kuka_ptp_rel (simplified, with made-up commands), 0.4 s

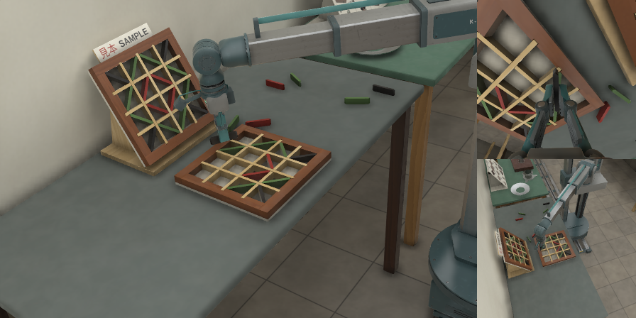R joints 49 87 184 185 -1 -91 -11, 584 -611 78, -6 5 -100, -62 -79 0, 7. Torso joints 646. Camera 1592 309 910, -63 -54 -56, -61 79 -9

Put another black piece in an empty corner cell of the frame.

PTP_REL {A1 -3.70, A2 -0.77, A3 24.7, A4 24.7, A5 0.23, A6 0.21, A7 7.54}
GRIP(0.0)
